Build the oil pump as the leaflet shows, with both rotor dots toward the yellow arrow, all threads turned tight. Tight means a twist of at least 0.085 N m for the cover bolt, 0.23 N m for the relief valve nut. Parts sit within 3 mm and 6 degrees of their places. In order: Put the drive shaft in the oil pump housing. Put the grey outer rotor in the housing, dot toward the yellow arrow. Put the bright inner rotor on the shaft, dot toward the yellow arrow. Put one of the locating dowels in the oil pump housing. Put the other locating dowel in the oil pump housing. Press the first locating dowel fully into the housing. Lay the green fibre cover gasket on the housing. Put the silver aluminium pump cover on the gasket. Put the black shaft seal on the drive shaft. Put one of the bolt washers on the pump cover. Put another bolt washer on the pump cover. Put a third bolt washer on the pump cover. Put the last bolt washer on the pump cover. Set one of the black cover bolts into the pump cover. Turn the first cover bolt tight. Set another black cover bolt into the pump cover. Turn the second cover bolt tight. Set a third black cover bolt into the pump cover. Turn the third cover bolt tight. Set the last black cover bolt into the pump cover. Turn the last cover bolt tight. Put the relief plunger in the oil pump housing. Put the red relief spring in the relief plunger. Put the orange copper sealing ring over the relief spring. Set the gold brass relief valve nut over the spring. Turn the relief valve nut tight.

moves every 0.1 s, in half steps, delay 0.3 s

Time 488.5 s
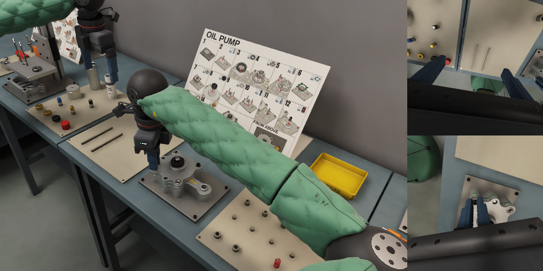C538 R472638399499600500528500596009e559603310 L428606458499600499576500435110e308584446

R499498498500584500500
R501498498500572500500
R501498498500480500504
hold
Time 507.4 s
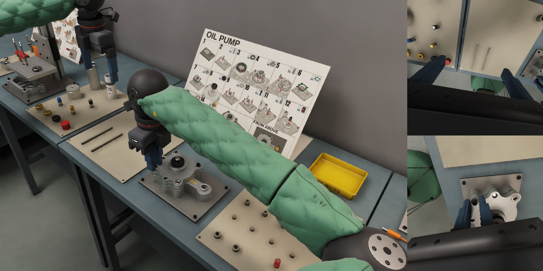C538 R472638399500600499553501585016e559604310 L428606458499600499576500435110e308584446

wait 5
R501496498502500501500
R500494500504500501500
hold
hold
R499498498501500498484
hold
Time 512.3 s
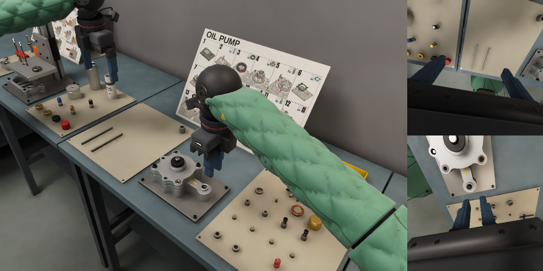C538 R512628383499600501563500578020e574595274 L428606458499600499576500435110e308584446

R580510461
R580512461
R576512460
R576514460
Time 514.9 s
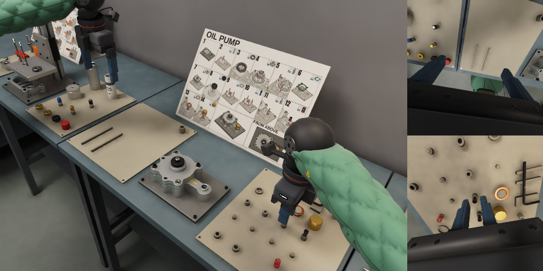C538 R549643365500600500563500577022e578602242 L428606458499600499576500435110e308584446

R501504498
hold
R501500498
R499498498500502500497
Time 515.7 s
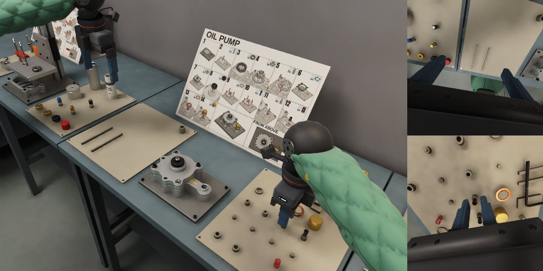C538 R549645365500600500564500577022e578602241 L428606458499600499576500435110e308584446

R501496498500500500497
R499496498500500500497
R499498498500500500497
R499498498500500500497
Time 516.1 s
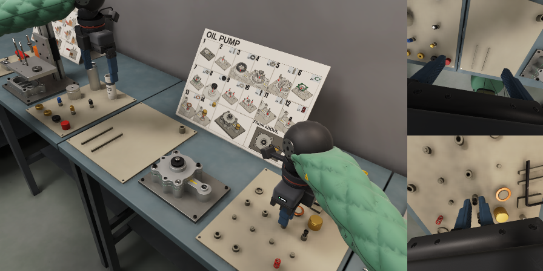C538 R549645365500600500564500577014e578602242 L428606458499600499576500435110e308584446

hold
R501498498502500501497
hold
hold
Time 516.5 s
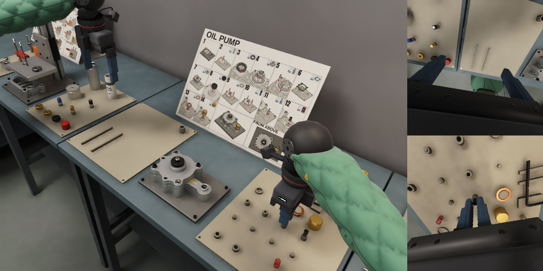C538 R549645364500600500564500577009e578602242 L428606458499600499576500435110e308584446

hold
R499494498
R498492499
R501486498
R501484498
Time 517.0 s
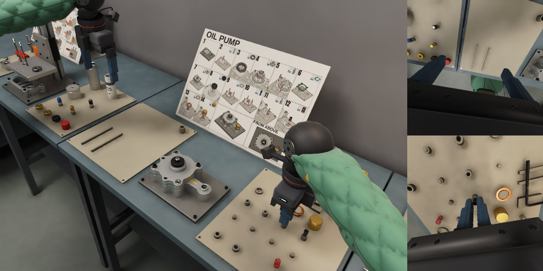C538 R549645364500600500564500577009e578603241 L428606458499600499576500435110e308584446

R501482498
R499482498
R499484498
R499488498
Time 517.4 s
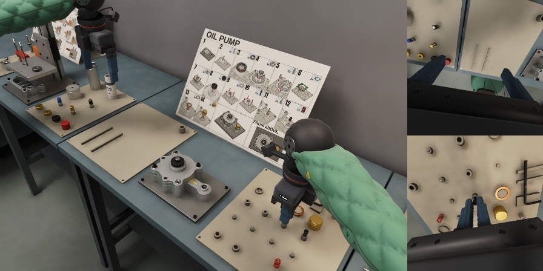C538 R549643364500600500564500577009e578602241 L428606458499600499576500435110e308584446

hold
hold
hold
R498488499
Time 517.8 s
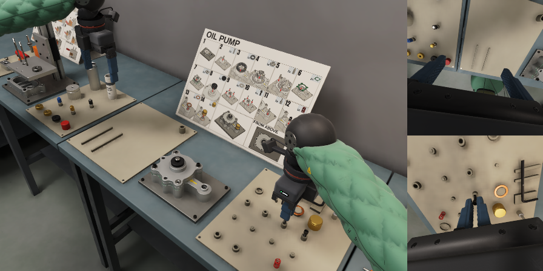C538 R549641364500600500564500577009e578601241 L428606458499600499576500435110e308584446

R498476499
R496456501
R491440504
R474438519
R453450534
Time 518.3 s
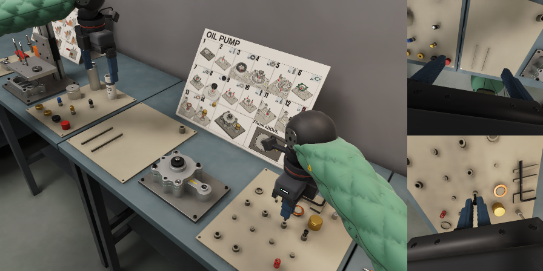C538 R549638365500600500564500577009e578599242 L428606458499600499576500435110e308584446

R436472548e494486579 Le512502503
R429488550e493490583
R426496554 Le512504503
R426496554e486502590
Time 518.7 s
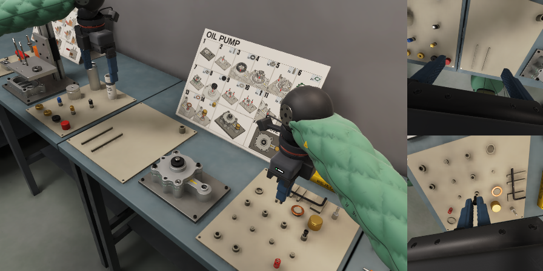C538 R542627370500600500564500577009e578595252 L428606458499600499576500435110e308584446

R426500555e484500591 Le513514504
R423492557
R422500552
R427492552
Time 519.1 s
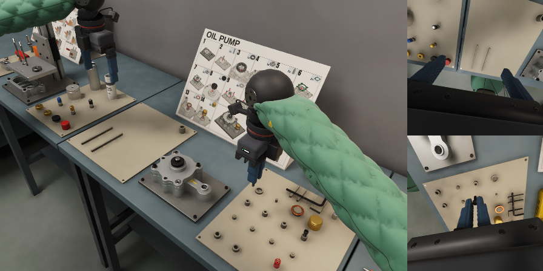C538 R527627381500600500564500577009e575593269 L428606458499600499576500435110e308583446

R427494550
R425496551
R426496554
R427498552
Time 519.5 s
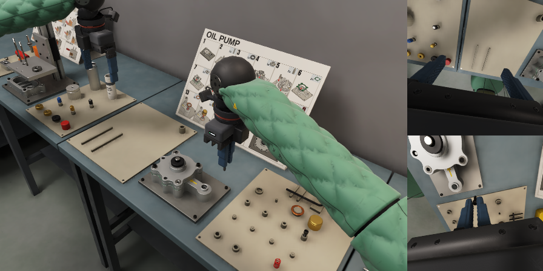C538 R511626393500600500564500577009e570593286 L428606458499600499576500435110e308584446

R429498552
R429498550
R439504545
R451512534
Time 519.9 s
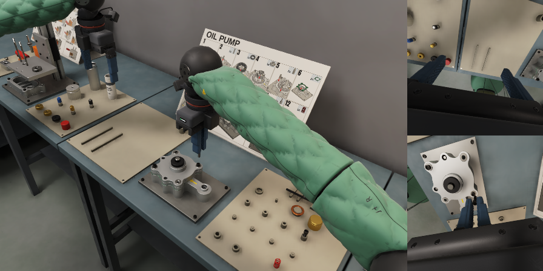C538 R496626405500600500564500577009e563593302 L428607458499600499576500435110e308584446

R474518517
R493518504
R501510498
hold
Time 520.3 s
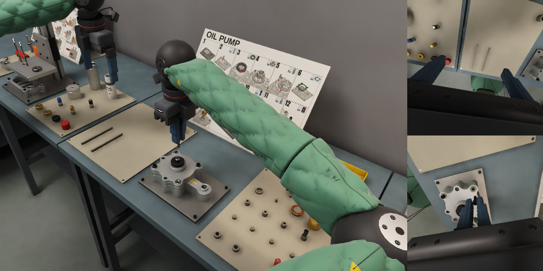C538 R484628413500600500564500577009e558593312 L428607458499600499576500435110e308584446

hold
hold
R499498496
R501500496500498500500
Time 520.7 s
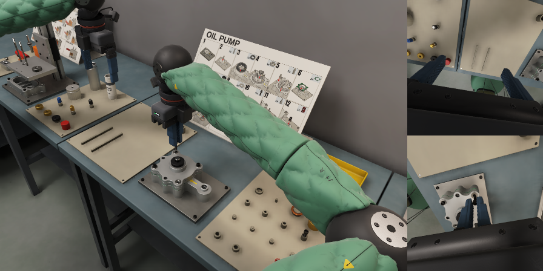C538 R484630414500600500564500577009e558594312 L428606458499600499576500435110e308584446

R501504496
R499506496
R499506496e496504507
R499506496
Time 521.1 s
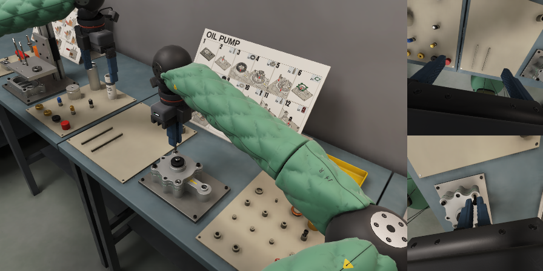C538 R484631414500600500563500577009e558595312 L428606458499600499576500435110e308584446

R501504496
R501508496
R502504499
R501506498
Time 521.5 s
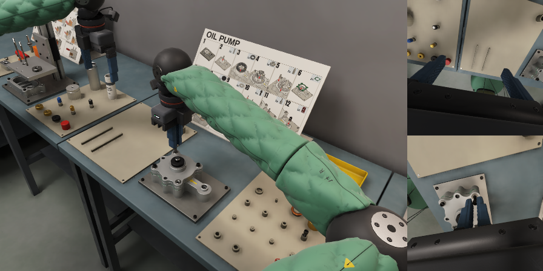C538 R484633413500600500563500578009e558595312 L428606458499600499576500435110e308583446

R501506498
R499506498
R499506498
R499506498
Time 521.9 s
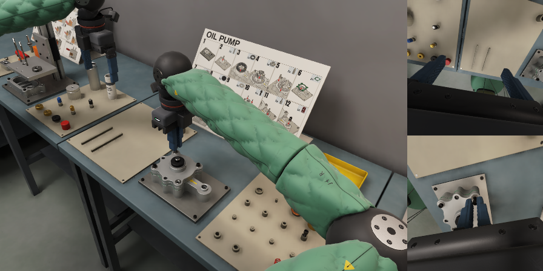C538 R484635413500600500563500578009e558596312 L428607458499600499576500435110e308583446

R501506498
R501506496
R501504496
R501496498
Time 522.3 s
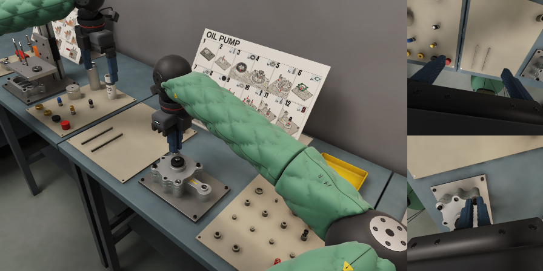C538 R484636413500600500563500578009e558597312 L428606458499600499576500435110e308583446

hold
hold
hold
hold
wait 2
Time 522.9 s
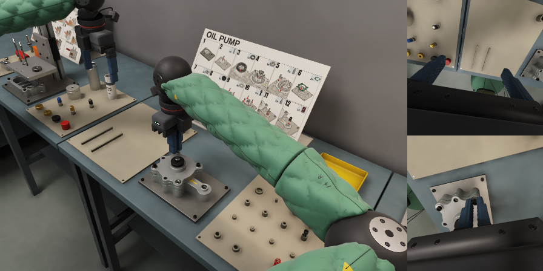C538 R484637413500600500563500578009e558597312 L428606458499600499576500435110e308583446

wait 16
R501496496500506500500
R501496496500520500500
R501496498500530500500
R501498498500532500500
R501498498500532500500
R501498498500534500500
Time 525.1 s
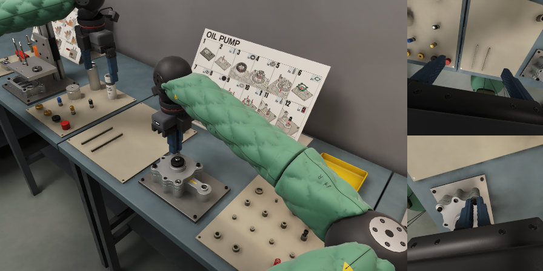C538 R484637413500600500570500572009e558597312 L428607458499600499576500435110e308583446

R501496498500534500500
R501496498500532500500
R501496498500530500500
R501496498500532500500
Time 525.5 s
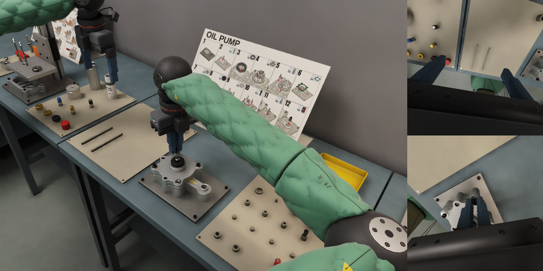C538 R484637413500600500585500553009e558597312 L428606458499600499576500435110e308583446

R501496498501532498500
R501496498501532498500
R501496498500532500500
R501496498502532501500
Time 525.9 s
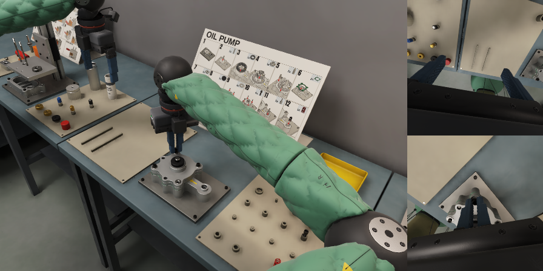C538 R485637413500600500594500533009e558597312 L428606458499600499576500435110e308583446

R501496498502534501500
R501496498500532500500
R501496498500532500500
R501496498501532498500
